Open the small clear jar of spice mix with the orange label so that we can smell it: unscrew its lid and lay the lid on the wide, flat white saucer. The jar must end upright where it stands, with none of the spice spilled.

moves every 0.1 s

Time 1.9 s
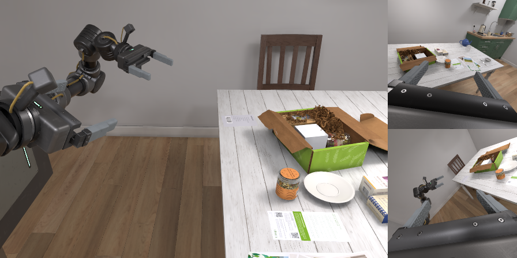C530 R455559373538523590579542456110e444578263 L476581482585521452449508414110e395612549

hold
R500502500 L500502500
R500508500e500508500 L500508500e500508500
R500516500e500516500 L500516500e500516500
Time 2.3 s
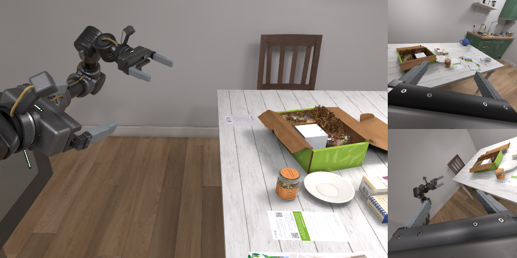C530 R455561373538523590579542456110e444579263 L476583482585521452449509414110e395613549

R500523500e500523500 L500523500e500523500
R500527500e500526499 L500527500e501528499
R500527500e500526499 L500527500e501528499
R500525500e500524499 L500524500e501525499
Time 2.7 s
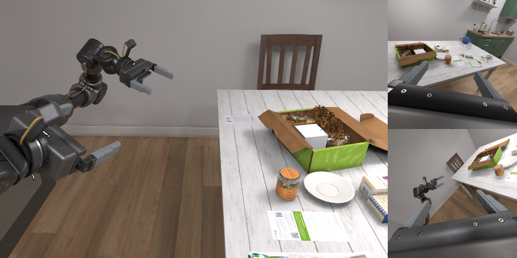C530 R455572373538522590579542456110e444589263 L476594482585521452449509414110e396624548

R500520499e500521500 L500520500e500520500
R500519499e500520500 L500520500e500519500
R500519500e500520500 L500520500e500519500
R500521500e500520500 L500520500e500520500
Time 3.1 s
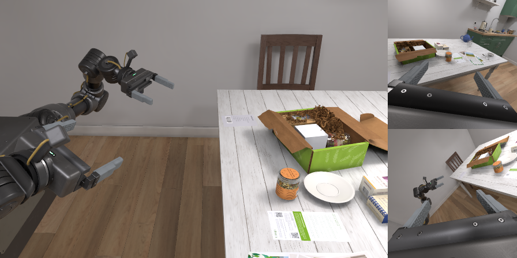C530 R455580373538523590579542456110e444598262 L476602482585521452449509414110e396633548

R500519500e500519500 L500519500e500519500
R500514500e500516501 L500514500e499513501
Re500509502 Le498505502
L499501500
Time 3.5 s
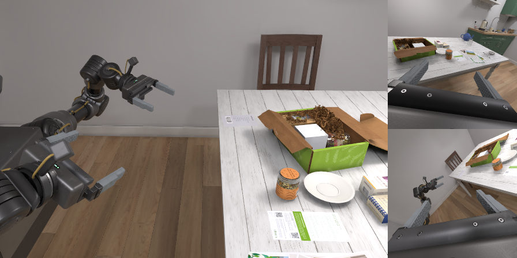C530 R455585373538523590579542456110e444604263 L477607482585521452449508414110e395638549

R499499500
hold
hold
hold
Le504503499
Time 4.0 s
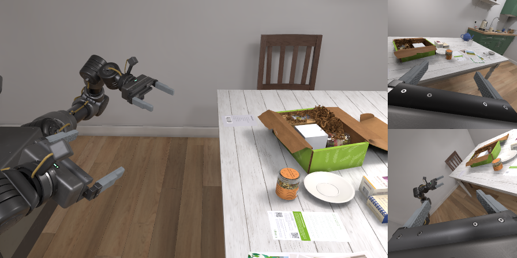C530 R455585373538523590579542456110e444604263 L476607482585521452449508414110e395638549

Le512506497
Le516507496
Le516508496
Le517507495
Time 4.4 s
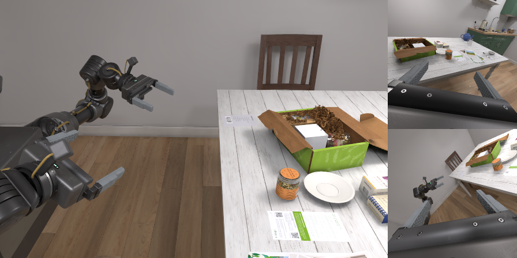C530 R455585373538523590579542456110e444604263 L476607482585521451449508414110e401641548

Le520507494
Le522507493
R502502500500500500496 L503500498500500501478
R504504501499500499500 L507501495501499501500
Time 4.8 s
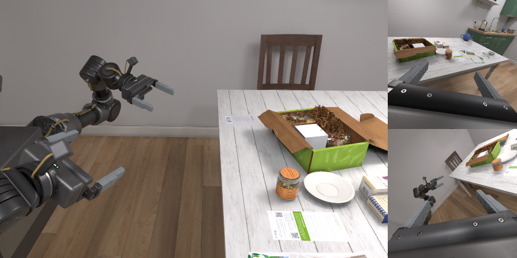C530 R455585373538523590579542456110e444604263 L476607482585521451449508414110e408643545

R506506502 L511502493501498502500e492482505
R507507503499500498500 L513502492501498502500e486476507
R508509504498500498500 L514502491501498503500
R508509504 L514502491501498503500
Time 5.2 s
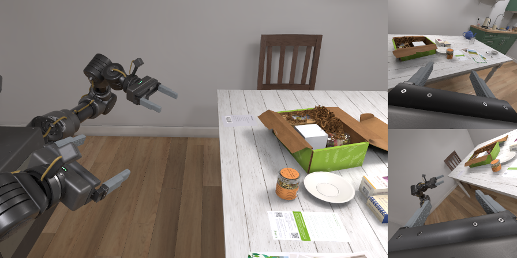C530 R458588374539524589580539455106e446606264 L482608478585525454451508413088e403634548

R508508503498501499500 L514502491500498502500e497473503
R511511504498501498500 L519504490500497503500e524488495
R514514506497500497500 L524505487501496504500
R518517507497500496500 L528505483502496505500e560496480
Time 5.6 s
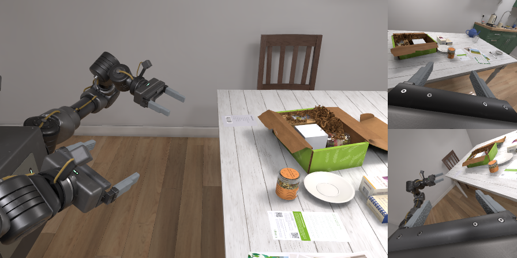C530 R462592376540525588581536453106e448609266 L489609474586529458454507411088e412628546

R519519507496500496500e505509504 L530505481502495506500e553487478
R524525510495501495500e512518512 L537506476502494508500e552474474
R531531513494501493500 L545508471502492509500e549465470
R536537515493501493500 L552510468502491510500e547461465
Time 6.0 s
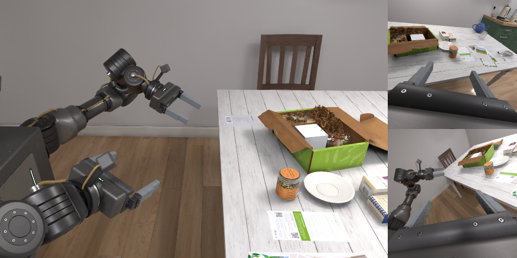C530 R472602380542528586583526451106e453616271 L504612465585540466461505408088e433619535

R537537515493501493500 L553510468502491510500e542460462
R534535516495500493500 L551509469502491510500e535457460
R534535518496500493500 L550509469502491510500e531456456
R535536519497501492500 L552510468501491511500e529457451
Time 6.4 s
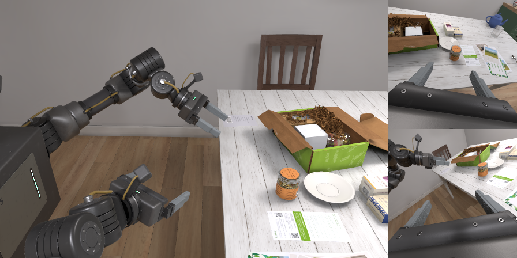C530 R487617387545531583585514449106e458629279 L526616452582553478472503404088e449601518

R534535520498501492500 L552511468501491510500e526460447
R532534521500501492500 L552513471501492509500e527473444
R530533523503501492500 L551517473500493508500e528489444
R528532525505501492500 L551524477499494507500e528504447
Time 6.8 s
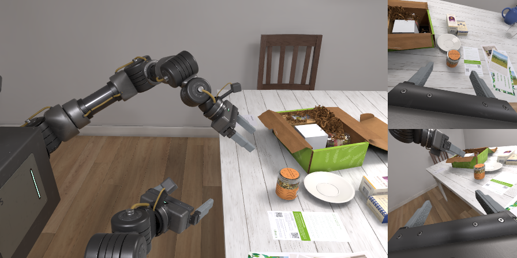C530 R501632396549527583585504448106e460647287 L547621439576564488483501401088e460590495

R525530525507501492500 L550529480499495505500
R519523522508501493500 L543530486
R514517518508500494500 L534528491500499501500
R509510513507500495500 L523521496
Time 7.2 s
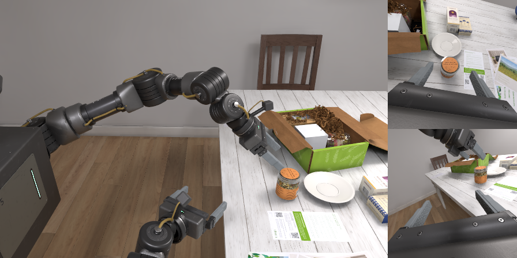C530 R509641404552516584585501448106e457666296 L564631434573568491487500401088e469595478

R506507508505501497500 L514515497
L507507498
R500500501
L500501500
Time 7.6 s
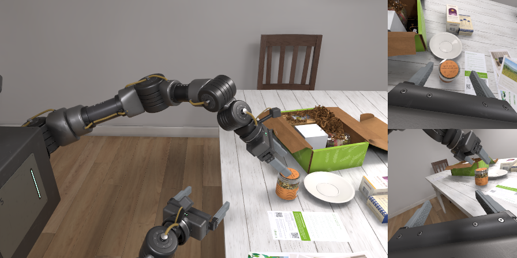C530 R511644407552509585585500447106e455670298 L569636433572568491487500401088e470597475

hold
L500501500500500500503
L503504501
L506508502500500500497
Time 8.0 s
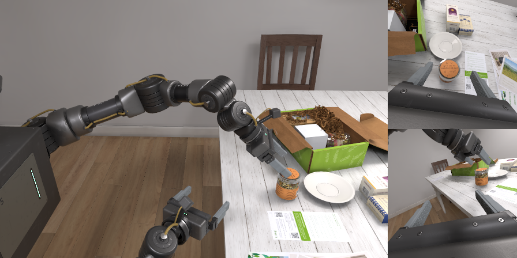C530 R511644407552509585585500447106e455671298 L569637433573568491487500401091e470598475

L509514502
L510517501500500500491
L508517500
L506513499500500500495
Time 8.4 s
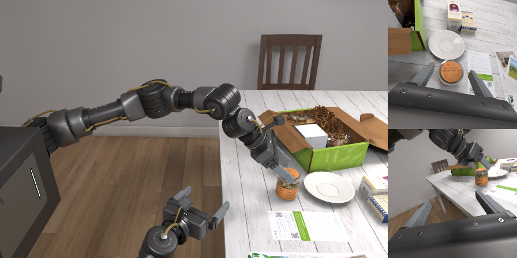C530 R511644407553509585585500447106e455670298 L573643433572569491488500401082e472602473

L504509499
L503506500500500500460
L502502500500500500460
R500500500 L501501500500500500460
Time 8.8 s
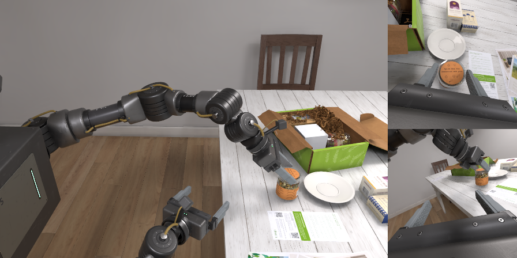C530 R511644407552509585585500447106e455670298 L574646433572569491488500401065e472603472

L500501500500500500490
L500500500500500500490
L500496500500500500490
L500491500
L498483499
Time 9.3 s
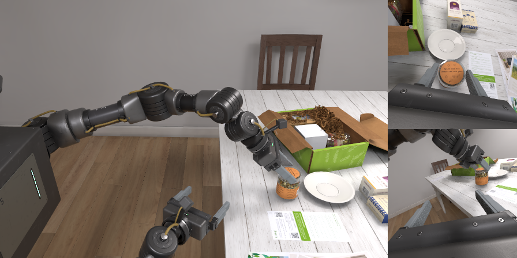C530 R511644407552509585585500447106e455671298 L574645433572569491488500401065e472602471

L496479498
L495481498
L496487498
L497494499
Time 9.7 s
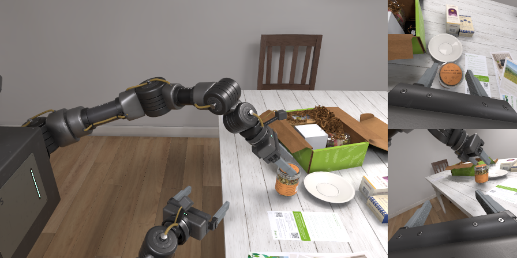C530 R511644407552509585585500447106e455671298 L573638432572568491488500401066e471598471

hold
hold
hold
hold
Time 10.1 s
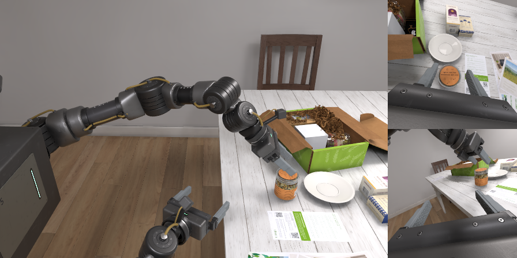C530 R511644407552509585585500447106e455671298 L573637432572569491488500401066e471598471

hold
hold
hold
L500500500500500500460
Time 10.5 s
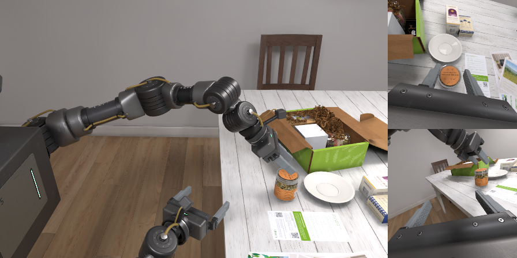C530 R511644407552509585585500447106e455671298 L573637432572569491488500401055e471598471

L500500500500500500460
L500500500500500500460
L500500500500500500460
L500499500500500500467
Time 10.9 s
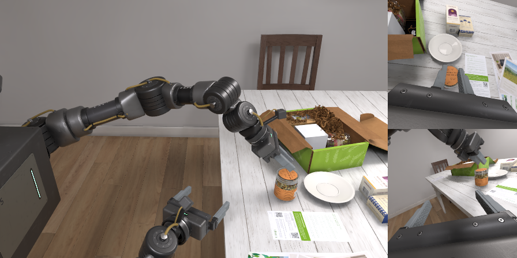C530 R511644407552509585585500447106e455671298 L573637432572569491488500401019e471598471

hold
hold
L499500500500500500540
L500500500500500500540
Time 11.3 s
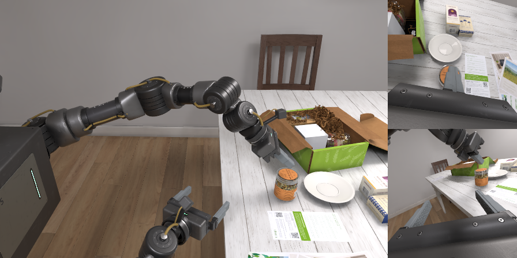C530 R511644407552509585585500447106e455671298 L573637432572569491488500401000e471598470

L500500500500500500540
L500500499500500500540
L500500500500500500540
L500500500500500500540
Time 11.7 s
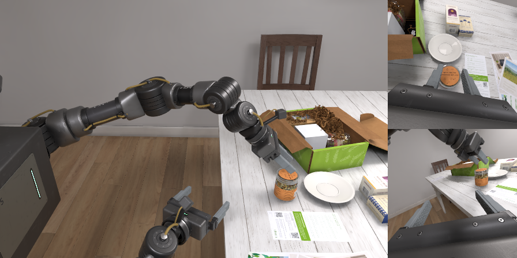C530 R511644407552509585585500447106e455671298 L573637432572569491488500401051e471598470

L500500500500500500533
hold
hold
hold
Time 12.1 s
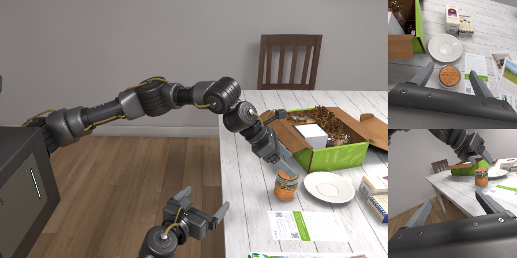C530 R511644407552509585585500447106e455671298 L573637432572569491488500401084e471598470

L500502500
L500505500
L500510500
L500515500
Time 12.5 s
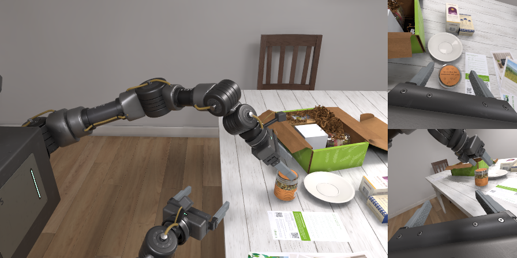C530 R511644407552509585585500447106e455671298 L573639432572569491488500401084e472599471

L500516500
L500514500
L500510500499500499494
L500507500
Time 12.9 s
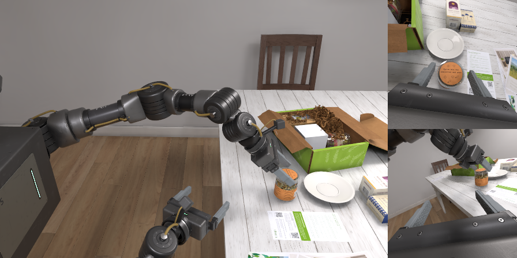C530 R511644407552509585585500447106e455671298 L573645432573568491488500401078e472603473

L500504501500500500460
L500501500500500500460
L500500499500500500460
L500500500500500500490
L500498500500500500490
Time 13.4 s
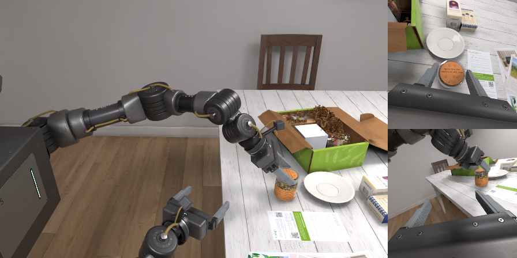C530 R511644407552509585585500447106e455671298 L573646432573568491488500401065e472604473

L500494500500500500490
L499487499
L496480498
L495479498
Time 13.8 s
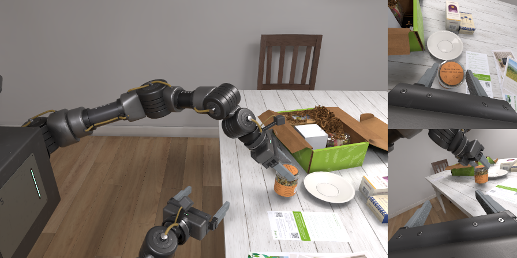C530 R511644407552509585585500447106e455671298 L572641432573568491488500401065e472601472

L495483498
L497490499
hold
hold
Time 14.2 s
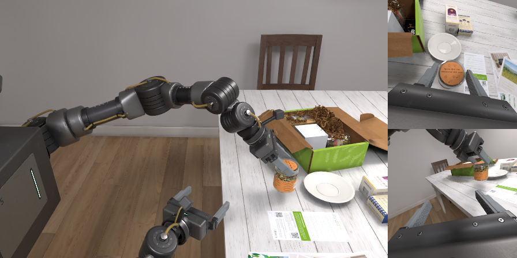C530 R511644407552509585585500447106e455671298 L571637431573568491488500401065e471598472

hold
L495497497500501500500
L489494495
L479489491500503500500
L470486488500505500500
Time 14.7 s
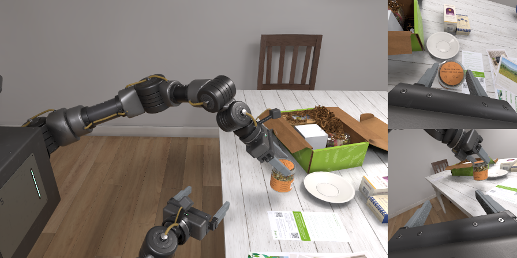C530 R511644407552509585585500447106e455671298 L568636430572568490487500401065e470597475

L458485484500507500500
L449487484500508500500
L443490486500509500500e487490529
L440494487500509501500e484485528
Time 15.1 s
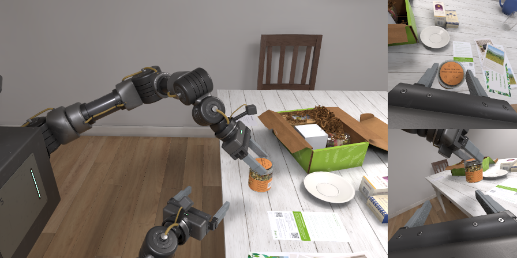C530 R511644407552509585585500447106e455671298 L547630423572567482475500403065e466593486

L440496487500509501500e482479523
L442498484501509501500e483478517
L445499477501509501500e485475506
L450500470500508501500e490477494
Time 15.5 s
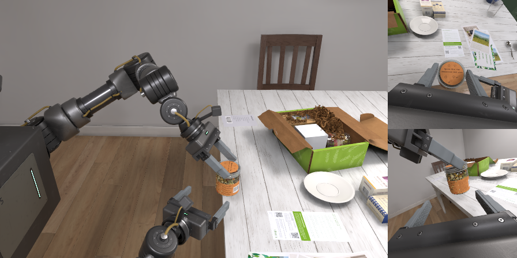C530 R511644407552509585585500447106e455670298 L524629417569568473464500407065e459584493

L462499468500506501500
L473500470500504501500
L483500477500503501500
R500500500500500499486 L489500484
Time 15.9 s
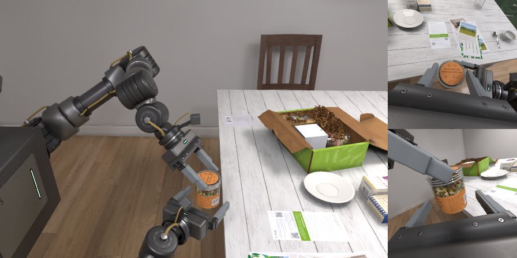C530 R511644407552509585585500447106e455671298 L511629405566568469458500409065e459579486

L494499491
R500500500500500500460 L496500495500501500500
R500500500500500500460 L498500497
R500500500500500500460
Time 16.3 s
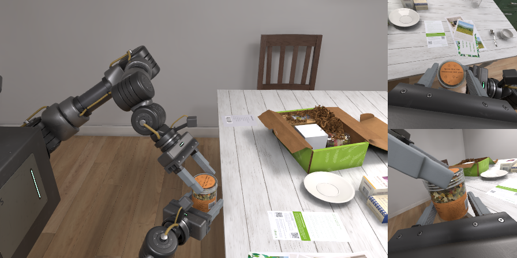C530 R511644407552509585585500447064e455671298 L510629402566568468457500410065e459578484

R500500500500500500460
R500500500500500500490
R500499500500500500490
R500500500500500500490
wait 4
L500499500500500500517
hold
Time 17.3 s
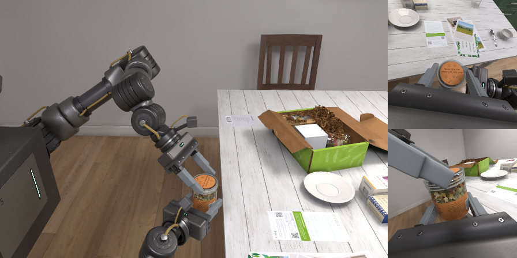C530 R511644407552509585585500447063e455671298 L510629402566568468457500410065e459578484

hold
hold
L499500500501500503500e497494498
L499499500503500507500e494486493
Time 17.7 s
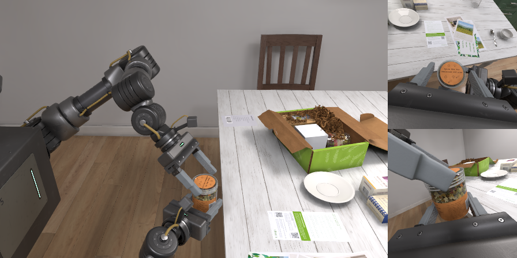C530 R511644407552509585585500447063e455671298 L510629402565569468457500410082e459578484

L500498500510504512500e492480484
L501500500518511517500e490473471
L500500500524521519500
L499500499527532517500e491474453
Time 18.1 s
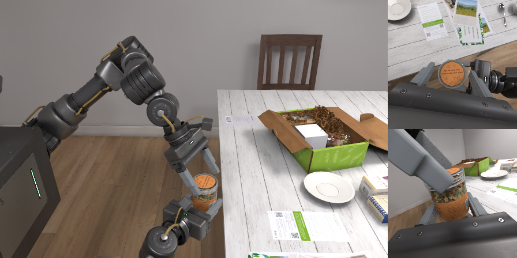C530 R511644407552509585585500447063e455671298 L510628402544587478443509419082e455568473

L497501500526540516500
L497501501523543516500e491484443
L496502502519546516500
L497501501515548514500
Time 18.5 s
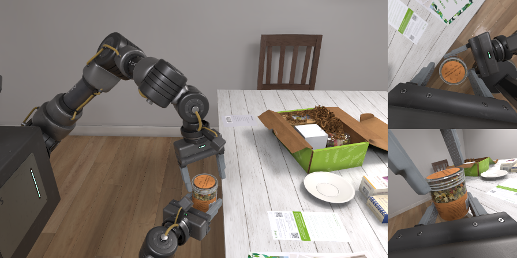C530 R511644407552509585585500447063e455671298 L509629402517598491409513462082e452561451

L497501501511550511500
L498500500506551507500
L498501501503552504500
L499501501501552501500
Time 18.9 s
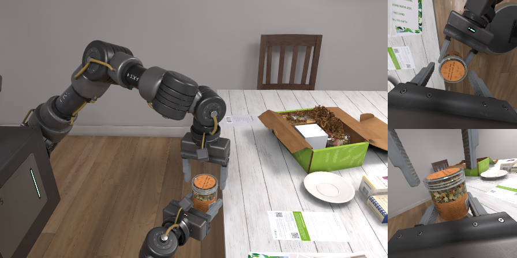C530 R511644407552509585585500447063e455671298 L508629403500600499406501533082e448560436

L499502500500550500500
L499501500500545500500
L500501500500535500500
L500501500500523500500
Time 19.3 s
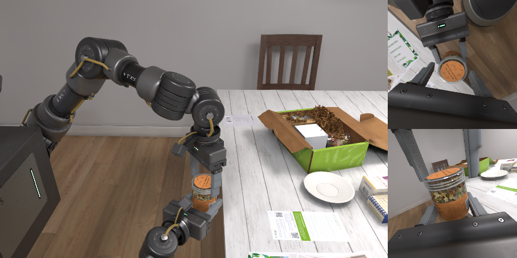C530 R511644407552509585585500447063e455671298 L508630403500600500447499585082e445558436

L500501500500512500500
L499500500500505500500
hold
hold
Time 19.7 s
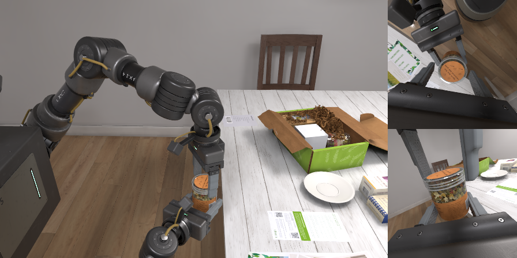C530 R511644407552509585585500447063e455671298 L508630403500600500462500593082e445557436

hold
L500501500500500500495
L499502501500500500460
L499502501500500500460
L499501500499500500460
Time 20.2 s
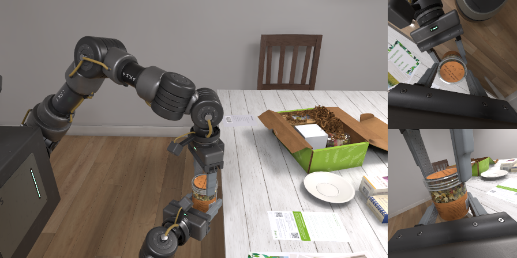C530 R511644407552509585585500447063e455671298 L508631403500600500462500593065e445557436

L499500500500500500490
L500500500500499500490
L500500500500493500490
L500500500500485500500
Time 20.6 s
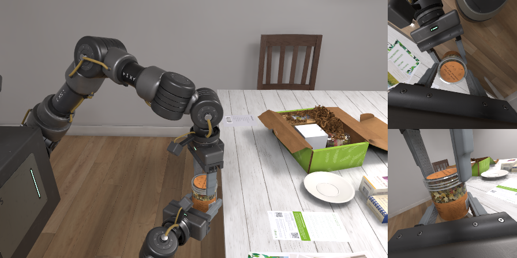C530 R511644407551509586586500449063e455671298 L508631403500600500460500592065e445557436

L500500500500474500500
L500500500500463500500
L500500500500452499500
L500500500500444500500
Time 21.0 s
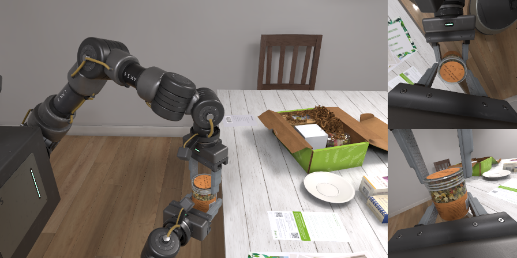C530 R511644407550508586586500449063e455670298 L508630403500600500425500566065e446559437

L500500500500441500500
L500500500500443500500
L499500500500444500500
R500499500 L499500501500444500500
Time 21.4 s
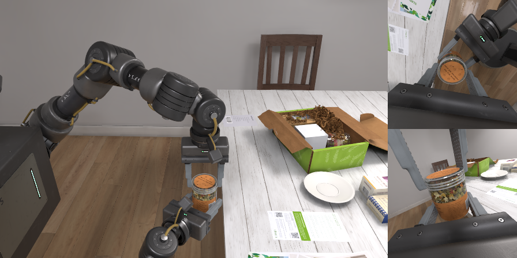C530 R511644407552508585585500448063e454671298 L508630403500600500401500490065e450562437

L499500501500443501500e502504497
L499501500500443501500e499500496
L498500500501443501500e498499496
L498500500501443501500e500500497
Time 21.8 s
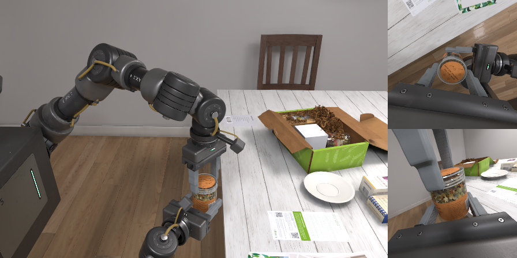C530 R511644407552509585585500448063e455671298 L508630403501600500439500421065e451563437

L499500500500444501500e500500497
L499501500500444501500e500501497
L498501500500443501500e499500497
L498500500500444501500e500500497
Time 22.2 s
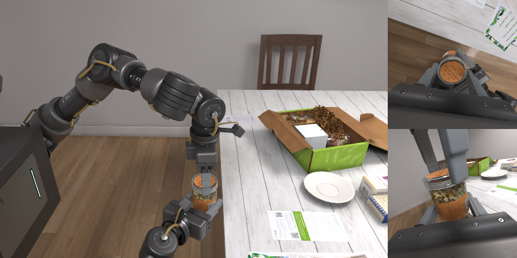C530 R511644407552509585585500448063e455671298 L508630403501600500516500401065e451563437

L498500500500444502500e500501497
L498500500500444502500e500501497
L498501499499443501500e501500498
L498501499499444501500e501501500
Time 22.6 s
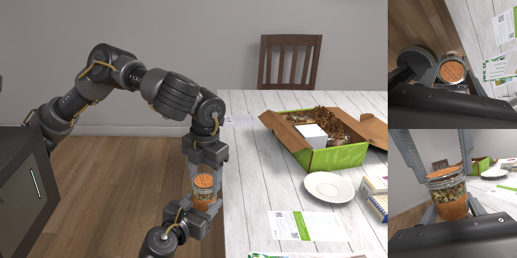C530 R511644407552509585585500448063e455671298 L508630403501600500582499442065e451563437

L498500499499444501500e500501498
L499500499499444501500e500501498
L499500499499444501500e500500499
L499500499499443501500e500499500
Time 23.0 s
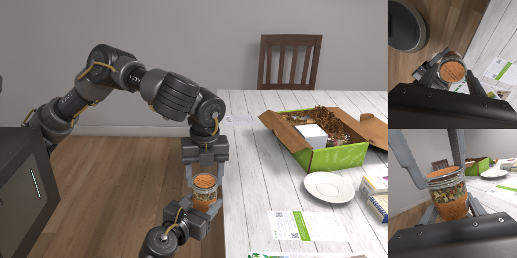C530 R511644407552509585585500448063e455671298 L508630403501600501598499519065e451563436

L499500499499443501500e500499501
L499501499499444501500e501500501
L499501499499444500500e501501502
L499501499499445500500e501501502
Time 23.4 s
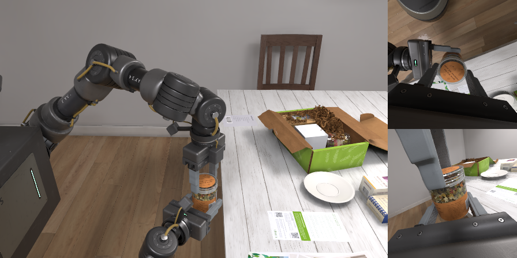C530 R511644407552509585585500448063e455671298 L508630403500600501563499578065e450563436

L500500500499451500500
L500500500499459500500e503503501
L500501500499469500500
L500501500499478500500
